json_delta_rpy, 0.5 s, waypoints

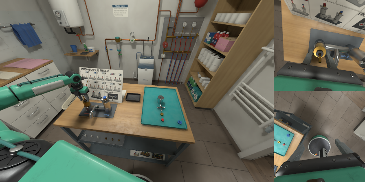R 420 -421 1142, 0 0 -100, -57 -82 0, 110. L 467 597 942, 0 0 -100, 27 -96 0, 44. Base. Camera 133 30 1466, 71 26 -65, 35 -94 0

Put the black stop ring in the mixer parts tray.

{"right": {"position": {"x": -0.1, "y": -0.2, "z": -0.1}}, "left": {"rotation": {"roll": 0.0, "pitch": 0.1, "yaw": 0.0}, "grip": 0.24}, "base": {"forward": -0.1, "left": 0.0, "turn_left": 0.0}}
